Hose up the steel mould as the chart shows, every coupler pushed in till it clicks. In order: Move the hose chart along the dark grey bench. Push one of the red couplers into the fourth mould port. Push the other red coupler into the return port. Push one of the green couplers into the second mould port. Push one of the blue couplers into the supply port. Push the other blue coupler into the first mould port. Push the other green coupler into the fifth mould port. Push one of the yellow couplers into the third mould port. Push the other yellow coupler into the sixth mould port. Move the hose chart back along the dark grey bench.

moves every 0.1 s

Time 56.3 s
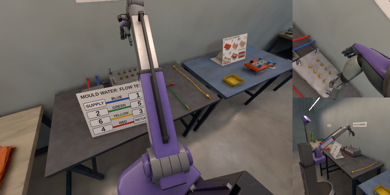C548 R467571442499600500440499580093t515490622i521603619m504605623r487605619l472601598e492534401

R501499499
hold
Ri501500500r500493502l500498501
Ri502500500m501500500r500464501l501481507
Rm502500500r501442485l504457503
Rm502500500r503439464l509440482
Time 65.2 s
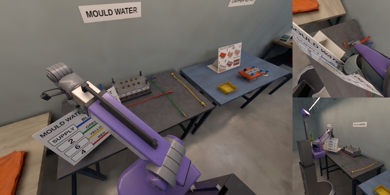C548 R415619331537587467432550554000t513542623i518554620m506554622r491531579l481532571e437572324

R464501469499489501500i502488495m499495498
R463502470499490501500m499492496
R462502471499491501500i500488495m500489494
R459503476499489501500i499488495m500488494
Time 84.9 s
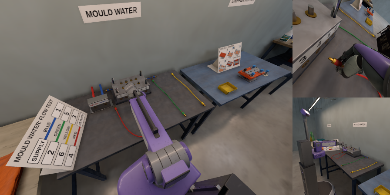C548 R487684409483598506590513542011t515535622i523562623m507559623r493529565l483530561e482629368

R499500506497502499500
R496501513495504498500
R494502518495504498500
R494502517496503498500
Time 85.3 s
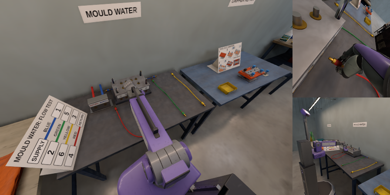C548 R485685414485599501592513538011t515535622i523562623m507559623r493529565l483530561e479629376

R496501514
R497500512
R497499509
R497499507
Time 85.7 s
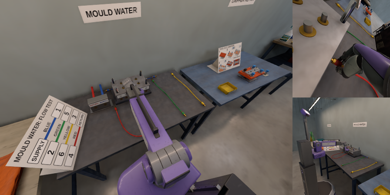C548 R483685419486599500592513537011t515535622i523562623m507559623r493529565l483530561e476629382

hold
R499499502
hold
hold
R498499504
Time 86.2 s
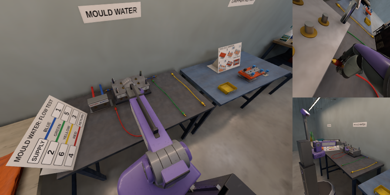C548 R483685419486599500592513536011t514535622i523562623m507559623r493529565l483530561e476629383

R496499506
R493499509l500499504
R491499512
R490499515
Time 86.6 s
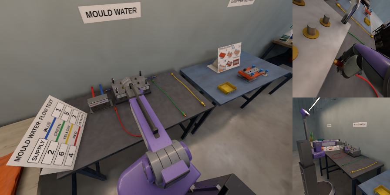C548 R482685421487599499593513535011t512536621i523563623m505560623r492529564l482529564e474630386

R490499517l502500504
R490500517
Rl502500503
hold
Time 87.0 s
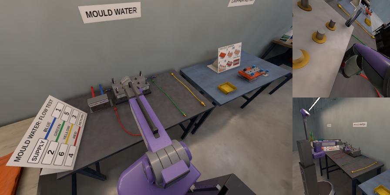C548 R480685424486599499593513536011t510538621i523563623m507565625r492529563l482528567e473630388

Rl501500503
Rm499485493l501500503
R501498499l501500503
R503498496l502500502
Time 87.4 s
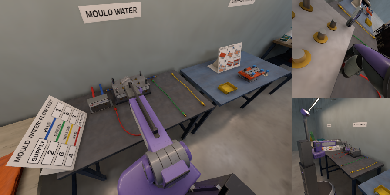C548 R480686423486599500592513536011t512537621i524563623m508563624r492529563l482528571e473630387

R503498495500500500500t508522490m498485494
Rt506523490m498486494
hold
hold
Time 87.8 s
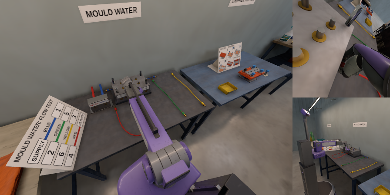C548 R481685422486599500592513536011t514537622i524563623m508562624r492529563l483528572e474629386

Rt504521491i498487496m499488495
Rt502510497i499494499m499495498l501500500
Rt500500499i500501500m499500500l500500499
Rt500499500m499501500l500500499
Ri500501500m500501500l501500500
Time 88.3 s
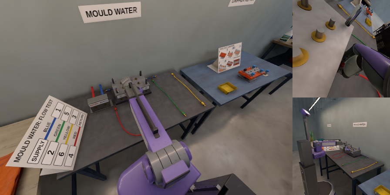C548 R481685422486599500592513536014t514535622i524564623m507563624r492529563l483528571e474629386

Ri500501500l501500501
Rt500499499i500504500m500502499
R501499499t500494499i500506500m500506499r500500503l500501500
Rt501490500i500507500m499508499r500499506l500503499
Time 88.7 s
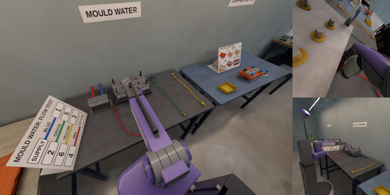C548 R481685422486599500592513536020t514533622i524567623m508567624r492529563l482528572e474629386

Rt501492500i500504499r500501509l500503501
Rt501496500i500501499m499501499r499501506l500503499
Ri500498500m499498500r499501504l501502498
Rr499501503l501502498
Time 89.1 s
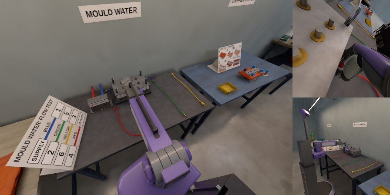C548 R481685422486599500592513536031t515525622i524571623m506571623r492530571l481531572e474629386

R501499499501499501500r500501503
R502498498502498501500m500499500
R503498497503498501500r500501503
R503498497504498502500
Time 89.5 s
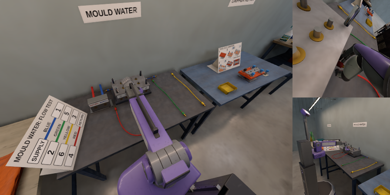C548 R481685422485599502591513539029t515525622i524569623m506570623r492531573l481532571e475629384

R503498497504498502500r499501503
R503497497503498501500
R502498498502498501500r500500502
Rr500500502
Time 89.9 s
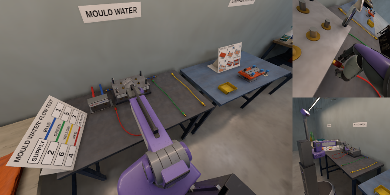C548 R482684421483598506590513542029t515525622i524569623m506570623r491532575l481532571e477629380

hold
Rr500500502
Ri500498500m500498500
Rt500503501i500495500m500495500
Rt500507500i500491499m500492499
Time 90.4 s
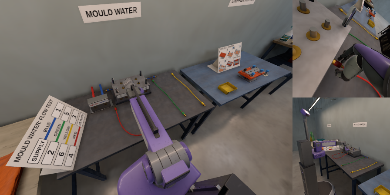C548 R482684421482598506590514542027t515526622i524567623m506568623r492531578l482532571e477629380

Rt500510500i500493499
Ri500495499m500495500
R500499500t500504500i499501500m500496500
Rt501502499i499500500m500499500
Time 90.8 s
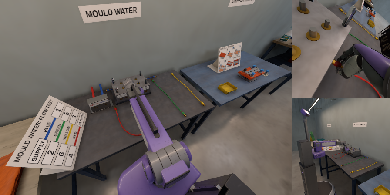C548 R482684421482598506590514542014t515533622i524562623m506562623r492531578l482532571e477629380

Rt502513495i498494499m500494497r500499497l501499498
Rt503521490i498489497m499490494r500499496l502499496
Rt503520491r500499496
Rt503521491i499488497m500490496r500499496l502499496
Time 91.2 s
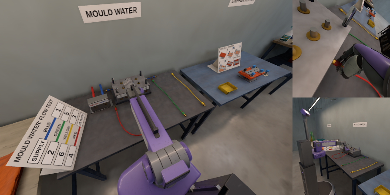C548 R482684421482598506590514542010t515536621i523562623m505559621r492530574l483531567e477629380

Rt503522490i499487497m500490496r500499496l501499496
Rt503523489i498486496m500489495r500499496l501499496
Rt503520492i498488497m500490496r500499496l501500496
Rt502514495i498491498m500493498r500499496
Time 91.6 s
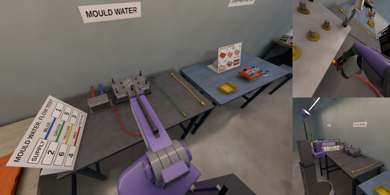C548 R482684421482598506590514542009t515537621i524562623m506559622r492529570l483530562e477629380

Rt501508498i499494499m500496499
Rt500505498i500496499m500498499r499501499l500501501
Ri500496499m500498499r499501501l501499503
hold
Rt501507498l501499503
Rl501500503
Rl501500504
hold
Rl502500503
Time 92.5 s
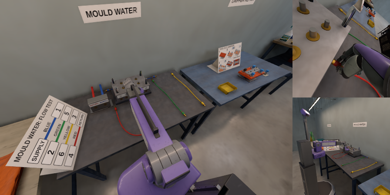C548 R482684421482598506590514542010t515536621i524562623m506559622r492530572l483529566e477629380

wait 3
R498500503
R495500506
R493500509
R492500511l501500504
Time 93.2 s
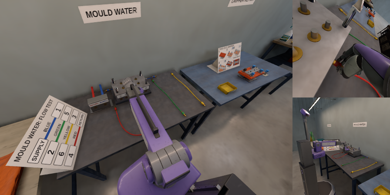C548 R481684422483598505590514541010t514536621i524562623m505560622r492530572l483529566e476629382

R491501513
R492503514
R493503511l501501504
Rm500493498
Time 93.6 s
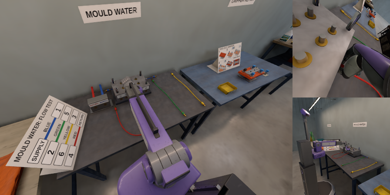C548 R479684425483598505590513542012t513536621i524562623m506563623r492530572l482528568e474628385

Rt504507498
hold
R498502501
R499502498
R501503495
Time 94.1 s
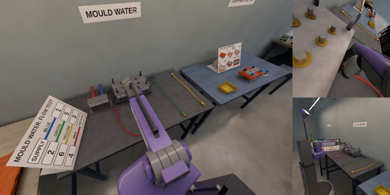C548 R479683425483598506590513542012t514536621i524562623m506563624r492530571l482528571e474628385

R501503495l502500501
R500502496t501507498
Rt499507498
hold
Rt499505499i499496499m500494498
R499502499t500502500i500499500m500498500l501500500
R498502500t500499500i500501500m500501500r500500501l500500499
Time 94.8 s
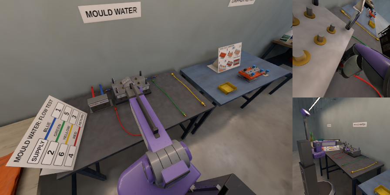C548 R480684424482598506590513542013t517536621i524564623m507564624r492530571l482528571e475628383

Rr500500501l500501500
Rt500499500r500501500l501500500
Rt500499500i500500499m500500499r500500499l501500500
R500498499t500497500i500502500m500502499
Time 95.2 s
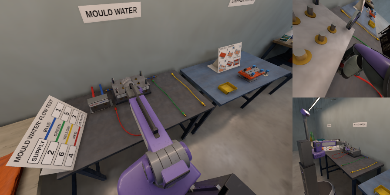C548 R479684424482598506590514542017t516534621i525566623m507566624r492530571l481528571e475629383

R502488494t500492500i500506500m499506499r500500502l500501500
R503478489t499490501i499509500m499508499r500500504l500503500
R495475482501500499500t499491500i499506500m499505499r500500505
R483480477501500498500i499502500m500501500r499500504l501503500
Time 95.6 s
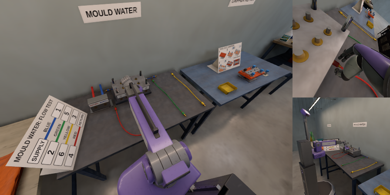C548 R479677420483598506590513542034t516525622i524574623m506574623r492530574l481530571e475623379

R465489474501500496500t499497500i500498500r499501503
R453498473502500495500
R446504471502500495500i500499500r500501502l501501500
R444506469502500496500l501501500
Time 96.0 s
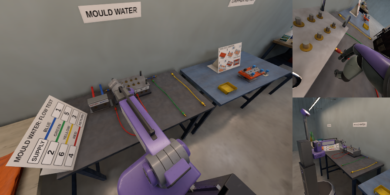C548 R461675408489599510590506542035t515522622i524572623m506573623r491531577l481531571e458623368

R445506469502500496500
R447506470502500495500
R452510473501500496500
R459516478501500497500
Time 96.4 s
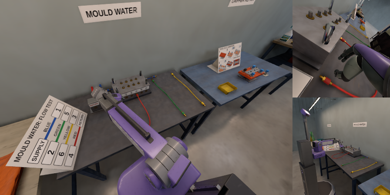C548 R440678396497599513591498542036t515522622i524573623m506573623r491531578l481532571e436627357

R476520488
R490520495
R500512499
hold
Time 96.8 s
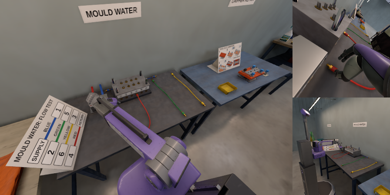C548 R433685393498599514591496542036t515522622i524573623m506573623r491531578l481532571e430634355

R502500500
hold
hold
hold
R501513498500503500500
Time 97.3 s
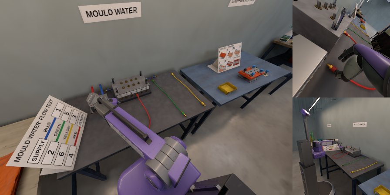C548 R433686393497599513591497542036t515522622i524573623m506573623r491531578l481532571e430634355

R502527496500506500500
R501530497500505500500
R501524498
R501513499500501500500
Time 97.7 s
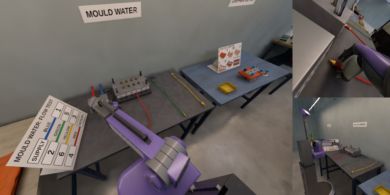C548 R434697391499599514593496537036t515522622i524573623m506573623r491531578l481532571e429643355

hold
hold
Rt500501500i500498500m500498500
Rt500504500i500494500m500494500
Rt500508500i500491500m500491500
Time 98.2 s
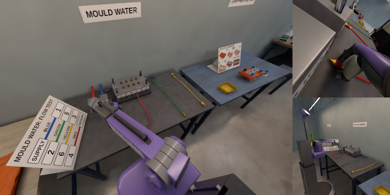C548 R433697391499599514593496536034t515522622i524570623m507572623r491531578l481532571e428644356

Rt500511500i500490499m499488499
Rt500511500i500494499m499486499
Rt500509500i500495499m499492499
Rt500498500i500502501m500494500
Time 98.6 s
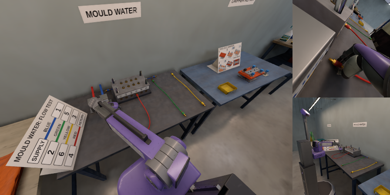C548 R434697391499599514593496536016t515532622i524563623m506562623r491531578l481532571e428644356

Rt500504498i499499500m500497499
Rt501515494i498492498m499491496r500499496l501500497
Rt503527488i498486496m499486494l502499496
Rt504529486i498485495m499484493r500499496
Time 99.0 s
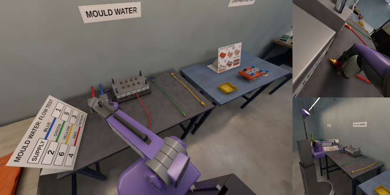C548 R434697391499599514593496536012t515534621i524563623m506560622r491531576l482532568e428644356

Rr500499496l502500496
Rr500499496l502500496
R500500500t503528487r500499496l502500496
R500489500i497484496m499485494r500499496l501500496
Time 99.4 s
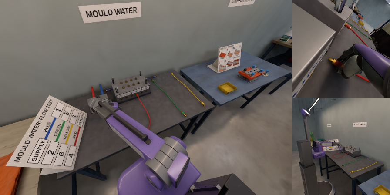C548 R434697391499599513593496536011t515535621i524562623m507560622r492529571l483531563e428644355

R499477500
R496466496500499501500t503526488i498485496m498486494r500499496l500500496
R489463489499499502500t502523491i498487497m498487495r500499496
R478471477498499504500t502522491i498489497m498489495r500500496l500500497
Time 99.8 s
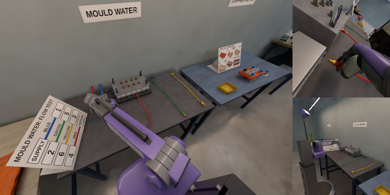C548 R430684388497599513593498537011t515533622i523561623m506559623r492528567l483531558e427633353

R468482467498498506500t503523490i498488497m499488495r500500496
R462488461497497507500t503525490m499488495l501500499
R460492460497497507500
R460497466497497507500
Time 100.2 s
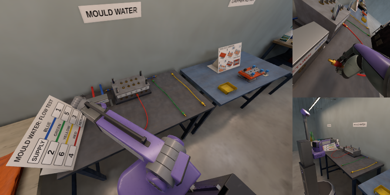C548 R414679372487599509591508540011t514533622i523560622m505559623r492528565l483531557e419626341

R463504475497497506500t503524490r500501498
R473511489497498504500t503522491i498490497m500489495
R485514501i499490497
R495510505t503521492i499491498m500490496
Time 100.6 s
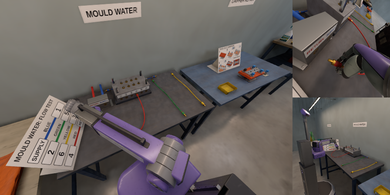C548 R404684368483598506590513542012t514533622i524560622m505559623r492529564l483531556e411628338

R499503503t503518494i499492498m500492497
R501499500500500501500t502515495i499494498m500493497
Rt502515495
Rt502515495l501500505
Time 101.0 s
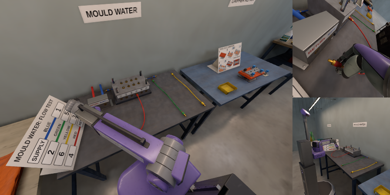C548 R403684368482598506590513542012t514532623i524560622m506559623r492529564l483531557e411629338

Rm500493497
hold
Rl501500504
hold
Rl502500504
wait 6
R502499501
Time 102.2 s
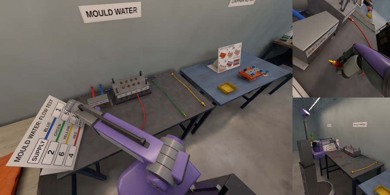C548 R403684368482598506590514542012t514532623i524560622m506559623r493529565l483530561e411629338

hold
hold
hold
R499499507499504499500
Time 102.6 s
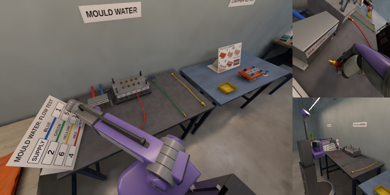C548 R403684369483598506590513542012t514532623i524560622m506559623r493529565l483530561e411629339

R497500514497507499500
R495500518496508499500
R495499519496508499500
R494499516498506499500
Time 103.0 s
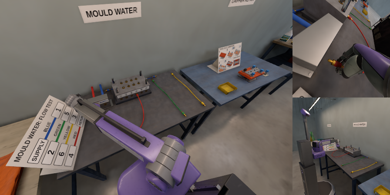C548 R401685375485599503594514532012t514532623i524560622m506559623r493529565l483530561e405629348

R494499513
R496499511
R497499509
R499499505
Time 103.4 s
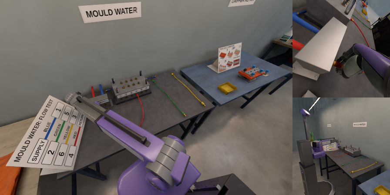C548 R399685380486599503595513529012t513532623i524560622m506559623r493529565l483530561e402629353

R500499502
hold
hold
Rm499488494l500499504
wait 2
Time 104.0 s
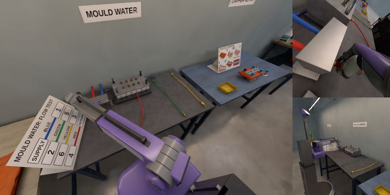C548 R399685380486599503595513529012t513532623i524560622m505559623r493529564l482529564e402629354

Rl502500504
hold
Rl502500504
Rl501500503
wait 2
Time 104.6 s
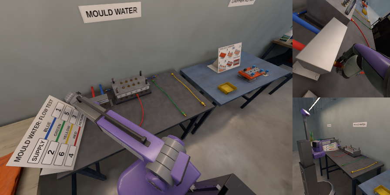C548 R399685380485599503595513529012t513532623i524560622m505558623r492529563l482528570e402629354

R499499503500497500500
R497498505500495500500
R495498507500495500500
R494499509
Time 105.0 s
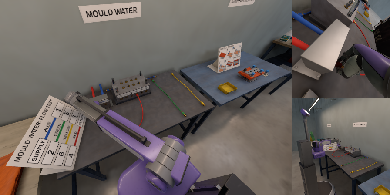C548 R398684381486599502593513533012t513532623i524560622m505558623r492529563l482528570e401629354

R494499511500498501500
R493499512l501500502
hold
hold
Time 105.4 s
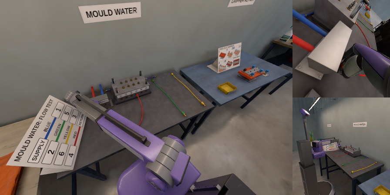C548 R396684384486599501593513535012t512533622i524561623m504559623r492529563l482528571e399629357

R496500507
hold
R497500506
R500500501
R502500496
R503500496
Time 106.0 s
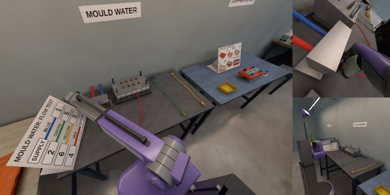C548 R397684382485599502593513535012t514533623i524561623m505559623r492529563l483528572e401629355

R502499497
Rt501515495
hold
Ri499494499m500490496
Rt500502500i500506501m500503500r500500503l501501500
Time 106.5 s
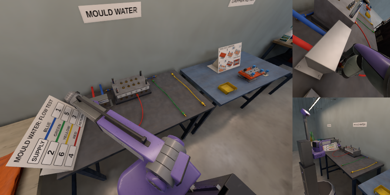C548 R397684382485599502592513536012t515533623i524561623m505558623r492529563l483528572e401629354

Rt499477503i501526501m501528503r500499507l500503500
Rt499461500i502538498m501543501r499501508l500504499
Rt500460498i499535495r499501507l500502500
Rt501476496l501501500
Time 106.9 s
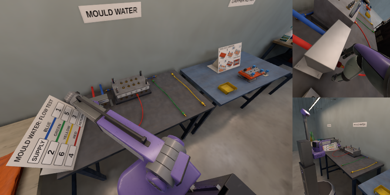C548 R397684382485599502592513536081t514500625i526596622m506596625r492530570l481531572e401629354

Rm500509498r500501503l501501500
Rr500501503
hold
Rt500502500i500498501m500499500r499501505l501501498
